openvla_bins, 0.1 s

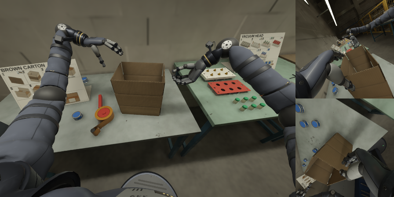R 139 -126 514, -98 6 17, 17 68 71, 16, tips 15 31 124, 21 62 125, 4 62 125, -12 63 122, -28 65 109. L -189 -205 523, 51 67 54, -86 41 31, 96, tips 15 12 123, 21 -106 124, 4 -106 125, -12 -106 122, -27 -103 103. Base. Head 9 47. Camera 1356, 0 -68 -73

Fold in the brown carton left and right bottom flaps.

128 128 128 128 128 128 44 128 128 128 128 128 128 128 128 128 128 128 128 128 128 128 136 126 125 137 125 139 255 128 128 128 128 128 128 128 128 128 128 128 128 128 128 128 128 128 128 128 128
